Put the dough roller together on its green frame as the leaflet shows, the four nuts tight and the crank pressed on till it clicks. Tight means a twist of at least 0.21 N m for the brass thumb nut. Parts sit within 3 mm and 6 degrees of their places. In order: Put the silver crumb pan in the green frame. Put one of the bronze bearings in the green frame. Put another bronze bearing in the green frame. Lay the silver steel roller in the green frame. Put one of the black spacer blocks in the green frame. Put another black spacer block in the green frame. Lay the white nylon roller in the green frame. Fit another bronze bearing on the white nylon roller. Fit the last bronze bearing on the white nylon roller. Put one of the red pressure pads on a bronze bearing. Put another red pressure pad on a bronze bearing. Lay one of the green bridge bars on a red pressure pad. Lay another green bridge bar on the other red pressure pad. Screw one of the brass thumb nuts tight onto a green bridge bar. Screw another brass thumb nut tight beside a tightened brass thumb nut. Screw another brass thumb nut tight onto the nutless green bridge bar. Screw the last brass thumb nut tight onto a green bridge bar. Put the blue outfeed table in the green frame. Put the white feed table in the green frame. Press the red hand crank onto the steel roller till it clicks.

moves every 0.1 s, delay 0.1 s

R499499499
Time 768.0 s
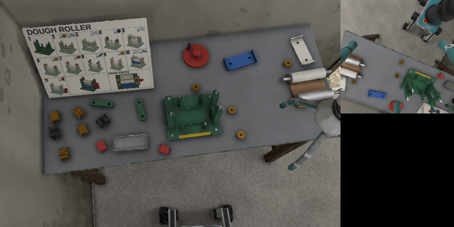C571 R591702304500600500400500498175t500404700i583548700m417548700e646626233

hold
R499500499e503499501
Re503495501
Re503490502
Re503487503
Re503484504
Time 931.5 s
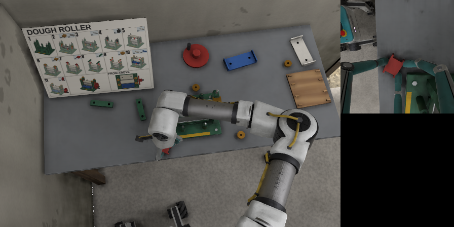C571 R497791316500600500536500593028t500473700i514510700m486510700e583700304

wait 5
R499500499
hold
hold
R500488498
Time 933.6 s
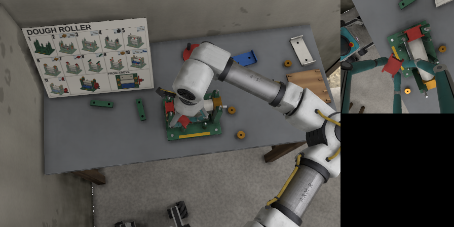C571 R520740332499600501580500561027t500472701i513508700m486508700e600679294

R560476540500539500500e523492478
R557492539500535499500e519495481
R552510535501529499500
R538527525501519499500
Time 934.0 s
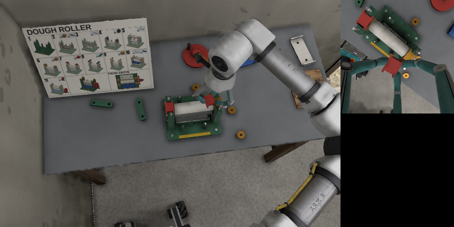C571 R540737346499600501598501522027t500472701i513508700m486508700e607677288

R523535515
R508533506501503499500
R501528502
R498522499
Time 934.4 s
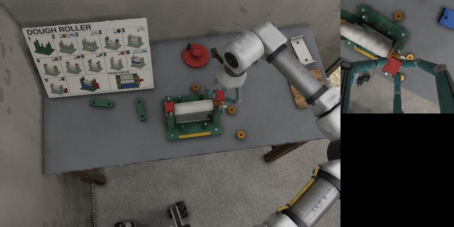C571 R546748350500600501599500513027t500472701i513508700m486508699e608681286

R498518498
R498512498
hold
hold
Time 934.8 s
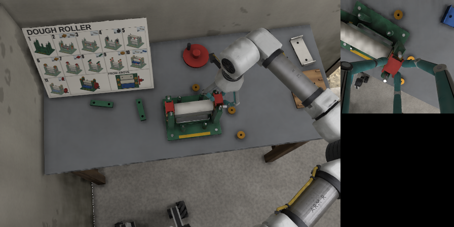C571 R546753350500600501599500513027t500472701i513508700m486508699e608682286

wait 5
R499498499
hold
hold
R500499498500500502500
R501499497500500503500
R502501496500500503500
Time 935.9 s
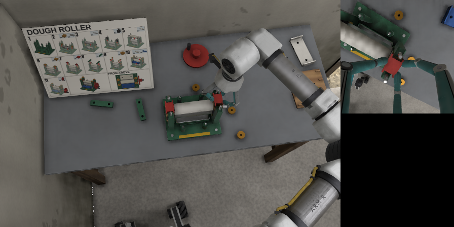C571 R546753350498600501599502513027t500472701i513508700m486508699e609682285

R501503496
R500506498
R499507499
R499508499
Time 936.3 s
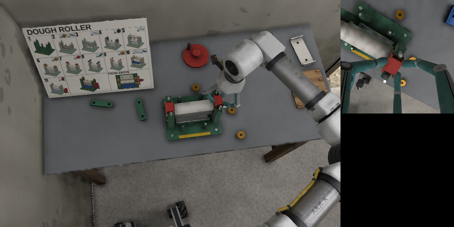C571 R546755349497600501599503513027t500472701i513508700m486508699e610683284

R499507499
R499505498
hold
hold
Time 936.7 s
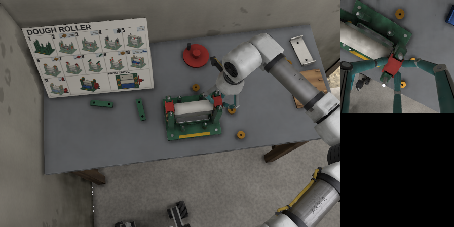C571 R546758349497600501599503513027t500472701i513508700m487508699e610683284

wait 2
Rt500485500i509505500m491505500
Ri512507500m488507500
Rt500485500m488507500
Rt500489499i508505500m492505500
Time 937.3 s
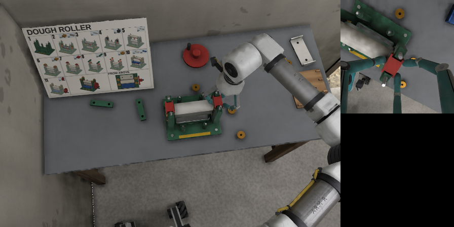C571 R546758349497600501599503513049t500459701i522513699m478513699e610683284

Rt500499499i501500500m499500500
Rt500503499i498498500m502498500
Rt500506500m503498500
hold
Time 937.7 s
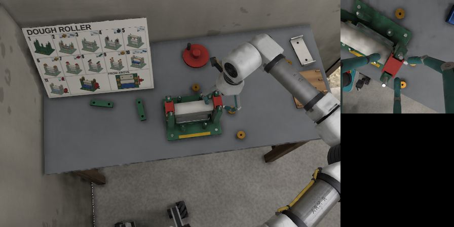C571 R546758349497600501599503513052t500458700i524514699m476514699e610683284

Rt500502500
hold
hold
R500484499
R500468499
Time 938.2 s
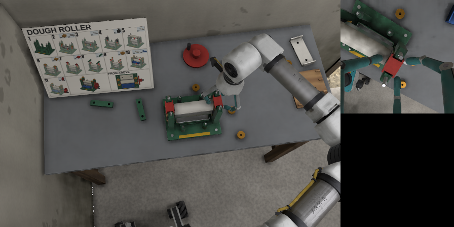C571 R546757349497600501599503513050t500460700i523513699m476513699e610683284

R499448499
R494437498
R479437499e487483514
R462448500499499499500e475484526
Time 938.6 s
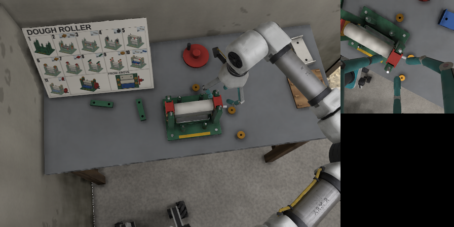C571 R543736350497600502599503513050t500460700i523513699m477513699e608679286

R443472502499498499500e467489533
R431496503499497499500
R425511502500497499500
R423517500500496499500
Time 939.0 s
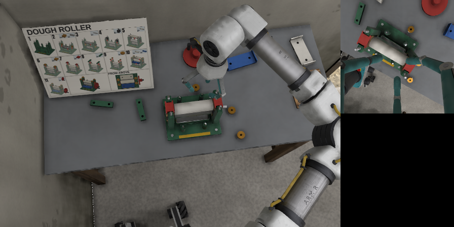C571 R523733351498600500599502516050t500460700i523513699m477513699e595676298

R423519499500496499500
R424521501500496499500
R425523504500496500500
R427526506501497500500
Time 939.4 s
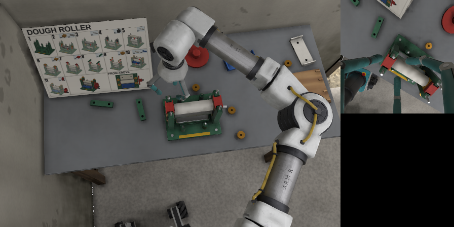C571 R497741352499600500598501521050t500460700i523513699m477513699e575679310

R433536505501497500500
R442548503501497500500
R460560501
R477567500e481529502
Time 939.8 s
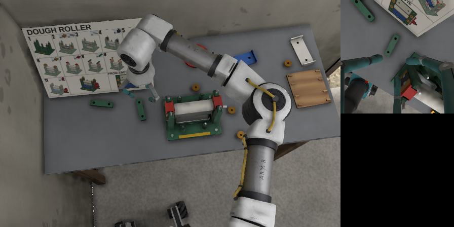C571 R476759354500600500597500524050t500460700i523513699m477513699e557685316

R491565500
R496557500
R499543499
R500529499
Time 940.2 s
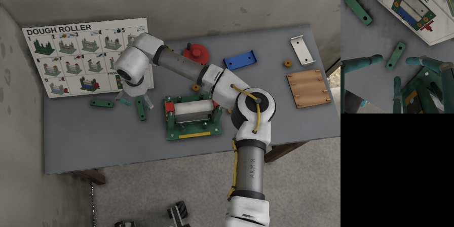C571 R474777354500600500597500524050t500460700i523513699m477513699e554694316

R501515499
hold
hold
hold
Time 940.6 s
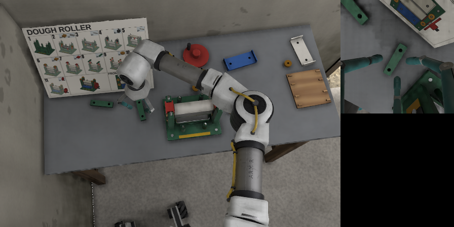C571 R474781354499600500597501524050t500460700i523513699m477513699e554696315

hold
R500507498
R501516498
R501522498500499499500
R500522499
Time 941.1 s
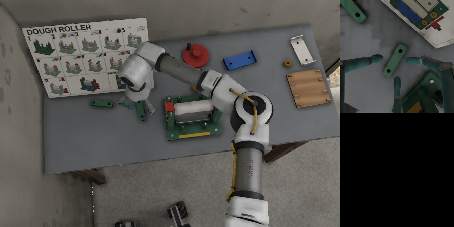C571 R475785354500600500597500525050t500460700i523513699m477513699e554698315

R499518498
R499513498
R499507498
hold
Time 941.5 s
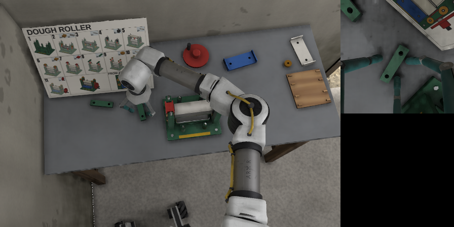C571 R475791354500600500597500525050t500460700i523513699m477513699e553700315

hold
hold
Rt500514500i494497500m506496500
Rt500513501
Rt500513500
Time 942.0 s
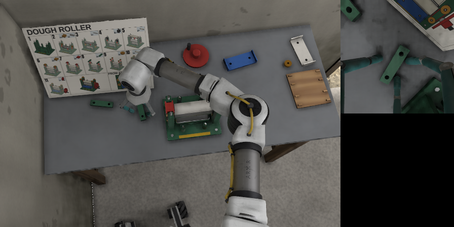C571 R475791354500600500597500525041t500467700i521512700m479512699e553701315

Rt500514499i498499500
Rt500512499
Rt500511499
Rt500513499i500498500m501499501
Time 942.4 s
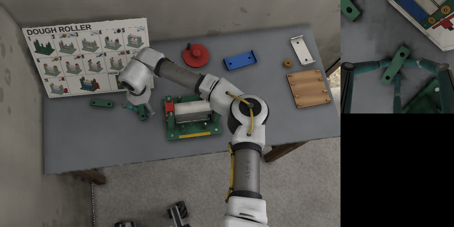C571 R475791354500600500597500525029t500480700i517512700m482511699e553701315

Rt500515498i500496500m501497501
Rt500517496i500493499m502494500
Rt500517495i499489499m502490499
Rt500516493i498486497m502487497
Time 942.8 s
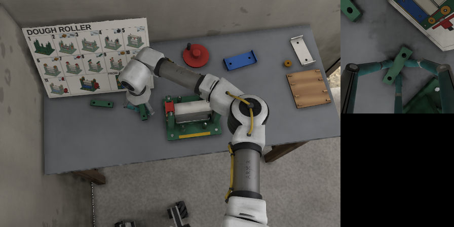C571 R475791354500600500597500525027t500483701i518513700m483513700e553701315

Rt500514494i498483496m502484496
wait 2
R499487499
R499473498
R500452498
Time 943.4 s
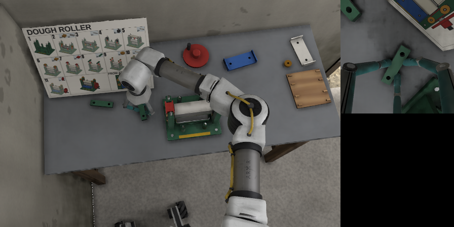C571 R475790354500600500597500525027t500480701i518509699m483510699e554699315

R502437496500501500500
R507425493500502500500
R516422490499504500500
R529424485499506499500
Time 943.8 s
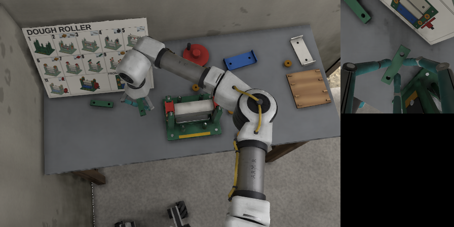C571 R476769353500600501597500524027t500480701i518509699m483510699e559689315

R541431481499507499500
R549441479499507499500
R550452479499507499500
R544471482499506498500
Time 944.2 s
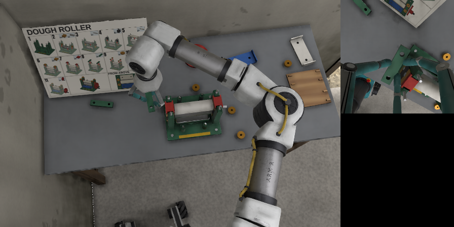C571 R490746347500600500599500516027t500480701i518509699m483510699e574680311

R535489486
R522505492
R510511498
R503510500499500500500
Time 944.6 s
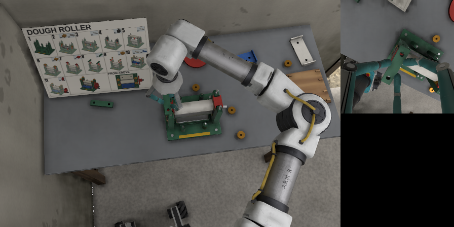C571 R502743343501600500599499512027t500480701i518509699m483510699e581680307

hold
hold
hold
hold
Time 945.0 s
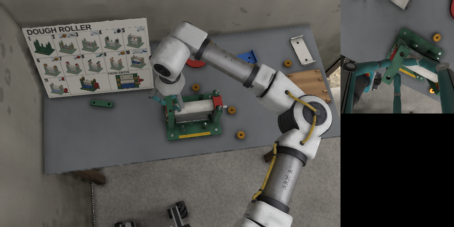C571 R502745343501600499599499512027t500480701i518509699m483510699e582681307

R500500499500501501500
R501502500499501503500
R502503500499502506500
R503504501499502507500
R502505500e512503493
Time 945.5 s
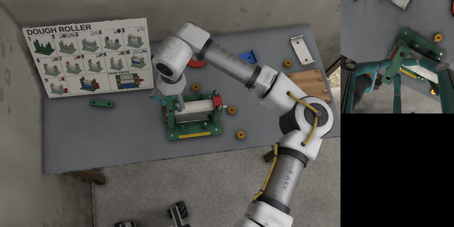C571 R503746343497600498599503510027t500480701i518509699m483510699e585682305

R501506499499501503500
R500506499
R500506499
R499506499
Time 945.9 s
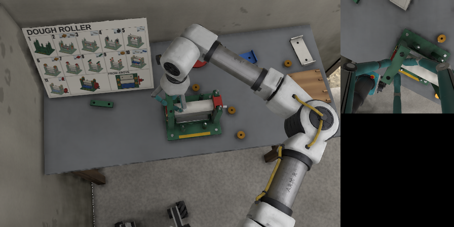C571 R503749344493600497599507509027t500480701i518509699m483510699e586683304

R499506499
R498505499
R499505499
R499505499
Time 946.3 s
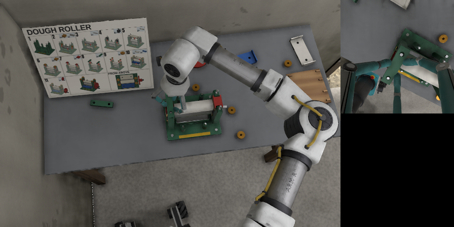C571 R503751344493600497599507509027t500480701i518509699m483510699e586684304

R500506499
R500506498
R500504498
hold
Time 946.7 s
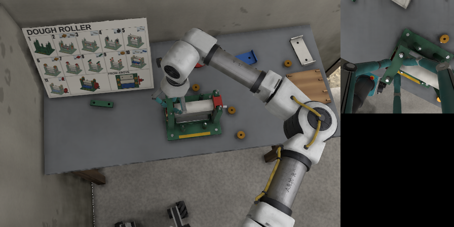C571 R503754344493600497599507509027t500480701i518509699m483510699e586685304

hold
Rt500489500i507504500m493504500
Rt500487500i512507500m488507500
Rt500487500i512507500m488507500
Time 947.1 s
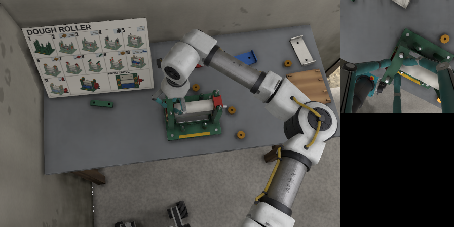C571 R503754344493600497599507509033t500476700i520509698m481510699e586685304

R499499499t500486499i506505500
Rt500489499i497500500m502499500
Rt500494499i494498500m505498500
Rt500500499i495498501m505497501
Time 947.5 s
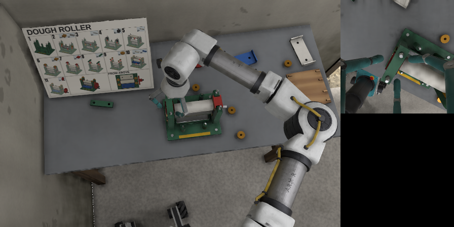C571 R503754344493600497599507509057t500458700i527515699m473515699e586685304

Rt500502500i497499501
hold
Rm501500500
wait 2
R500484499
